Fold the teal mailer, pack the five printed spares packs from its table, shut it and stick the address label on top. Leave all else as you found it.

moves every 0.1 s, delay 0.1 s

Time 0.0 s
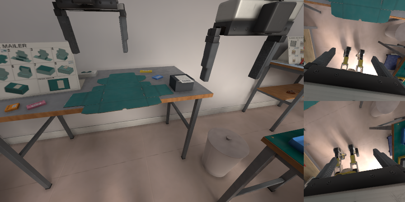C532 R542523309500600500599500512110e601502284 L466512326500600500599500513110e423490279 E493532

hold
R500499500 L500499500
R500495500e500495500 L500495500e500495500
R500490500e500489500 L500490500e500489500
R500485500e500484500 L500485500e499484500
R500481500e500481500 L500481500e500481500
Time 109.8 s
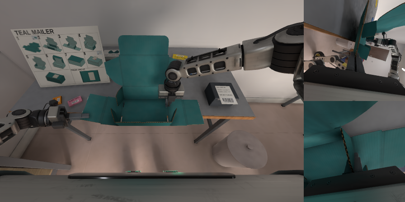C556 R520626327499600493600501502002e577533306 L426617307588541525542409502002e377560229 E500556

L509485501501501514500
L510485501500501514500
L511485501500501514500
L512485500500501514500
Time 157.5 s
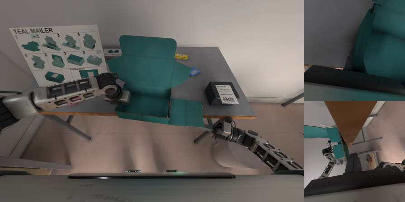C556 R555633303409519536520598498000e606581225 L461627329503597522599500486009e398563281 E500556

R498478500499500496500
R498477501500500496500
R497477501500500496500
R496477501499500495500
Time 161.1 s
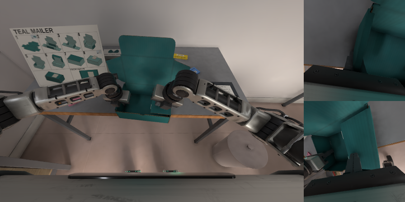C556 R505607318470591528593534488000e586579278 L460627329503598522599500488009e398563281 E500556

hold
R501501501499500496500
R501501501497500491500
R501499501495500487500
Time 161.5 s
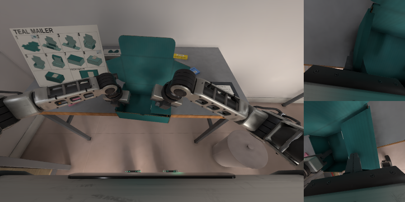C556 R505607318474593527595530487000e585579279 L460627330503598522599500488009e398563281 E500556

R502498500493500483500e476489524
R502498500493499481500e474484527
R502497500493499482500e477479527
R502498501494500485500e483478523
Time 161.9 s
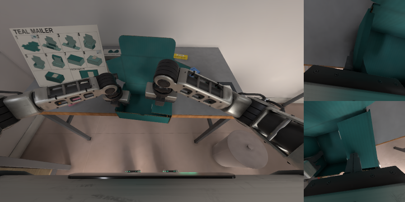C556 R506607318498598518599505487000e575574289 L461627329503598522599500487009e398563281 E500556

R503498501496500489517e489480518
R506499500496500494500e498485511
R508498499496500497520
R511498499496500498500e508491503
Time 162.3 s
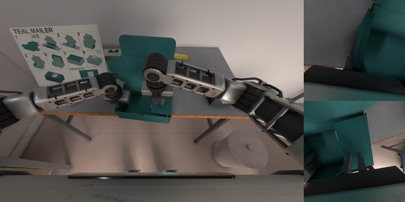C556 R508605318512599511599490487032e570566297 L461627329503598522599500487009e398563281 E500556

R511498499497500499517
R510500499497501499500e509491502
R509501498496501500517
R509501499496501500500e510492501
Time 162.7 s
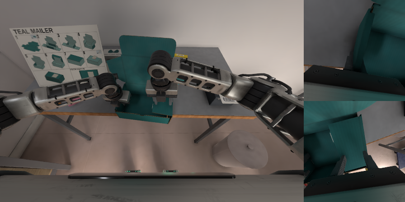C556 R512605317513599506598488487066e573563298 L461627329503597522599500487009e398563281 E500556

R509502499497500500500
R506504500498500501500e508493501
R501507500498500502500
R498510501498501503500
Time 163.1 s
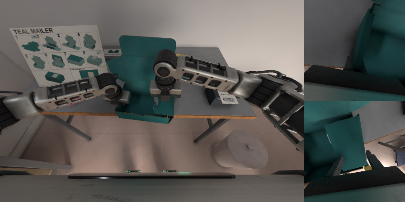C556 R515606317512599502599489487069e577560298 L461627329503597522599500487009e398563281 E500556

R498513501497501505495
R499514500497500505500e507504495
R500516500497500505497
R500522500496500505500
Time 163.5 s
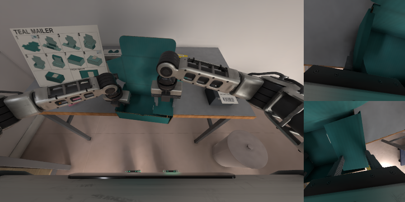C556 R514609318505600498599495487063e579561297 L461627330503598522599500487009e398563282 E500556

R501527499495501505493
R502533499494501504500
R503539499493500504500
R500502503500500500500 L500502502499500500500
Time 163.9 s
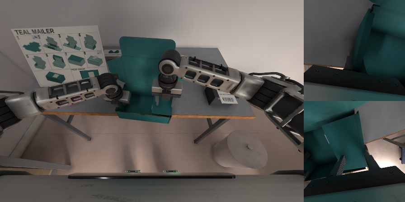C555 R514609319502600494599497487057e580561298 L461628330503598521599500488009e398563283 E500556

hold
L500502502
hold
hold
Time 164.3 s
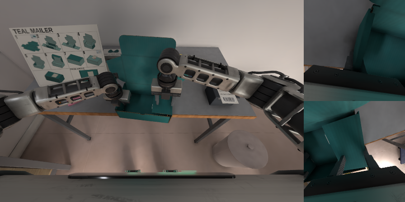C556 R514608318504600495599495487056e579560297 L461627330503598521599500488009e398563282 E500556

hold
hold
R503502498499500502511
R506501498499499502522
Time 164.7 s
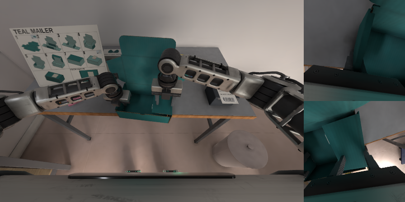C556 R514608318503600495599497487056e579561297 L461627330503598521599500488009e398563282 E500556

R507501497
R506499498499499501500
R504500499499499501500
hold
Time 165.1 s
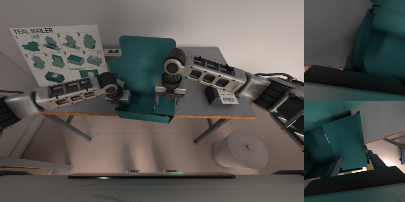C556 R516608317501600494599498488078e583561295 L461627330503598521599500487009e398563282 E500556

hold
L499502499500500500500
R500503500
R500505499499500501500
R500507500
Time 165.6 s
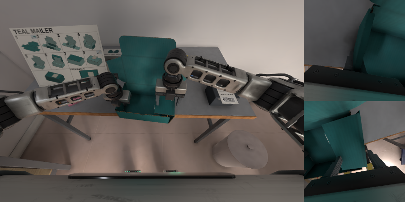C556 R516608317500600494599499488078e583561295 L461627330503598521599500488009e398563282 E500556

R501508500499500501500
R501509500
R501509500499500501500
R502508500
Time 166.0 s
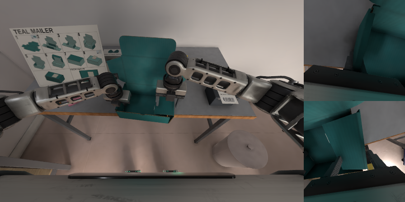C556 R516610317497600493599502489078e584562294 L461627330503598521599500488009e398563282 E500556

hold
hold
hold
R501503500499501499496
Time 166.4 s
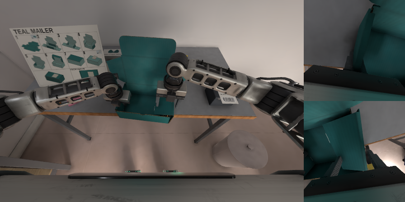C556 R516611317496600493599504489078e585562293 L461627330503598521599500488009e398563282 E500556

R499503500
R498504500499500498492
R496505500499500498500
R495506500498500499494
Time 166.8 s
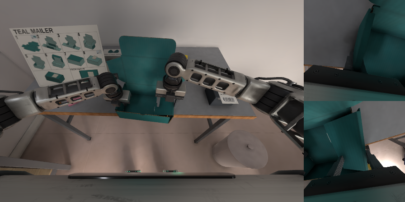C556 R515612317496600492599503488067e584563294 L461627330503598521599500488009e398563282 E500556

R496507500498500500500
R497506500498500500500
R499506500
R500507500499500500500
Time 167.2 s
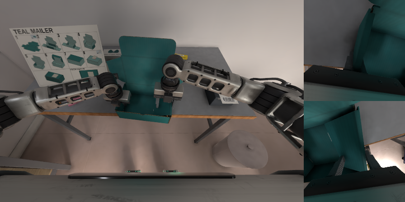C556 R514614317497599490599502488061e582564294 L461627330503598521599500487009e398563281 E500556

R501507501498500500500
R501505501498500500503
R500503500
R499502500500500500495
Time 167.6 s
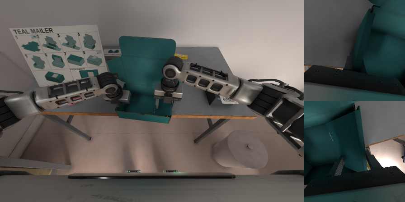C556 R514617317496599487599502488064e581564294 L461627330503598521599500487009e398563281 E500556

hold
R500501500
hold
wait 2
R501503500499500500497
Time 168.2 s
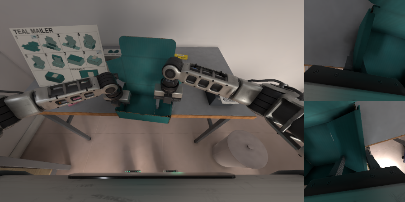C556 R514617317496599488599502488059e581565293 L461627330503598521599500487009e398563281 E500556

R501506499499500500495
R501507498499500500500
R501507498499500500500
R502506499499500500500
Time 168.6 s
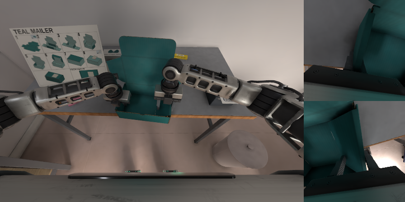C556 R514618317496599487599502488054e581565293 L461627330503598521599500487009e398563281 E500556

R502506500499500500495
R502506500499500500500
R502507500499500500495
R503506500499500500500
